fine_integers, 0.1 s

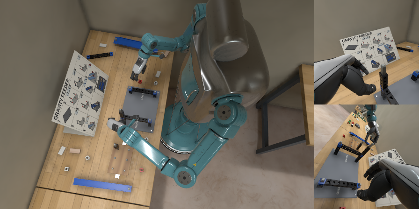R 359 -145 199, 0 0 -100, 72 69 0, 41, tips 15 18 124, 21 75 125, 4 75 125. L 496 109 194, -14 -48 -87, -96 30 -1, 22, tips 15 -21 125, 15 -73 125, 7 -43 74. Base. Camera 382 450 1282, -9 -35 -93, -99 12 5
35851,-14531,19859,12259,28899,20,4131,1451,1848,12419,2063,7475,12517,393,7481,12492,49592,10857,19450,15961,-21727,4408,2226,1496,-2097,12464,1493,-7304,12515,667,-4342,7413,0,0,0

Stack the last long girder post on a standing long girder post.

35852,-14514,19864,12259,28898,17,4115,1464,1822,12420,2059,7468,12508,396,7398,12485,50479,13854,18750,15966,-21712,4413,2264,1501,-2101,12469,1485,-7294,12511,664,-4360,7361,15,-2,-3
